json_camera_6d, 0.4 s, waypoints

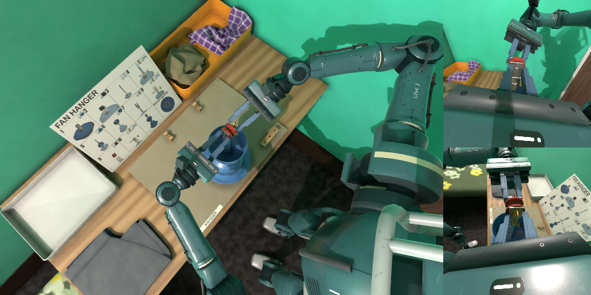R 42 -69 744, -72 62 33, -68 -72 -13, 24. L 2 -26 729, 68 -70 23, 73 68 -8, 19. Base. Camera 1059, 0 -30 -95
{"right": {"position": [0.042, -0.069, 0.744], "rotation": [-0.156, 0.315, -0.936, -0.681, -0.721, -0.129], "gripper": 0.024}, "left": {"position": [0.002, -0.026, 0.729], "rotation": [0.100, -0.223, -0.970, 0.727, 0.682, -0.082], "gripper": 0.019}, "base": [0.000, 0.000, 0.000]}

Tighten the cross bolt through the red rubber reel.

{"right": {"position": [0.082, -0.107, 0.724], "rotation": [-0.155, 0.317, -0.936, -0.681, -0.720, -0.131], "gripper": 0.026}, "left": {"position": [-0.038, 0.012, 0.717], "rotation": [0.094, -0.222, -0.970, 0.724, 0.684, -0.087], "gripper": 0.022}, "base": [0.000, 0.000, 0.000]}
